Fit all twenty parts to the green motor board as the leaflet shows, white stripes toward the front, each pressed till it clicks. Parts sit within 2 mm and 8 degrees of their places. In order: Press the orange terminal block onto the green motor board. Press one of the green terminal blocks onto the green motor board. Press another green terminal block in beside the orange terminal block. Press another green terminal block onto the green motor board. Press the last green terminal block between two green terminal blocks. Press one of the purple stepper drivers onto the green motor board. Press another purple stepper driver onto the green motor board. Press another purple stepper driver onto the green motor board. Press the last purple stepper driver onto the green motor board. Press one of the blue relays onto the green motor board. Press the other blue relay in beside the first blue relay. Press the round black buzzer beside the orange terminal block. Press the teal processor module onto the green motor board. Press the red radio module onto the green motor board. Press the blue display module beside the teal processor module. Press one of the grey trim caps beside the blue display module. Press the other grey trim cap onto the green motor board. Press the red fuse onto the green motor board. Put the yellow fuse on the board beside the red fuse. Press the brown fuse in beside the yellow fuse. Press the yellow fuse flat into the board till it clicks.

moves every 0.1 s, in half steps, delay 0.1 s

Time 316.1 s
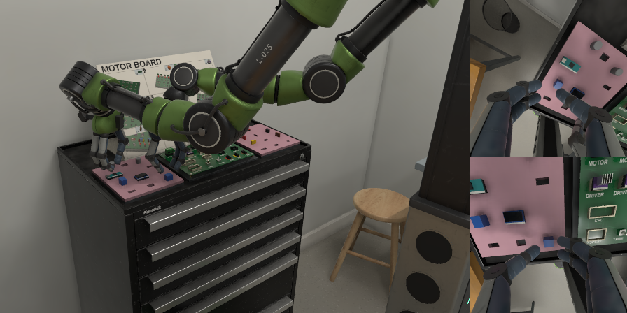C525 R458636516503600502578497563026t500478645i512521647m488521647e556572515 L424628505500600500544500590022t500520645i512481646m488481646e494577449

R504522499
R504522499
R504520501t500503501i500495500m500496500
R504514501t500509501i500494500m500495500
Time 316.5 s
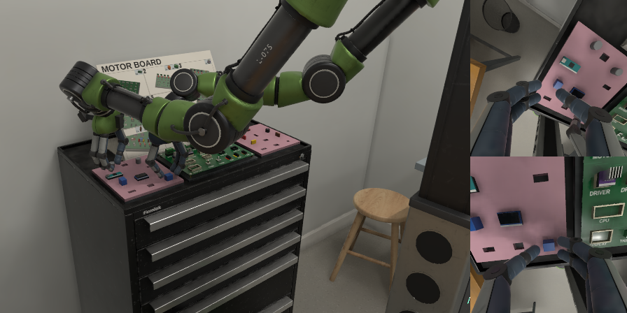C525 R458640516503600502578497562025t500479645i512521647m488520647e556572515 L424628505500600500544500590022t500520645i512481646m488481646e493577449

R504510501t500504500i500494500m500495500
Rt500506500i500494500m500495500
Rt500502499i500499499m500499499
Rt500507498i500496498m500496499
Rt500511495i500492496m500493497
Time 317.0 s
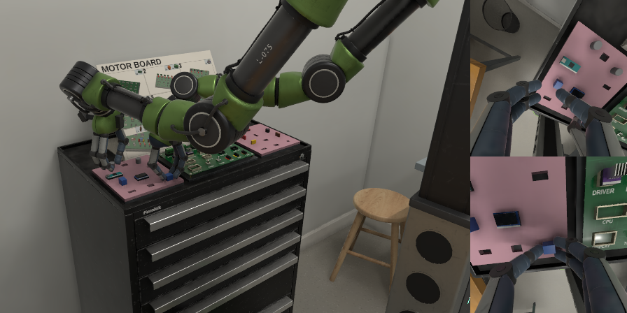C525 R458641516503600502578497562015t500484646i512516647m488516647e556572515 L424628505500600500544500590022t500520645i512481646m488481646e493577449

R502500499t500514494i500490496m500490496
Rt500513495
Ri500490497m500491497
hold
